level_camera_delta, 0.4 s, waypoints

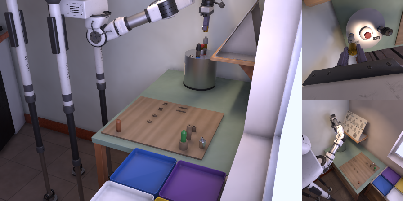R 312 415 1727, -1 100 0, -41 0 -91, 25. Base. Camera 741, 0 46 89, 100 0 0

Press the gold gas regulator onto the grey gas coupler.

R505502503500499499487
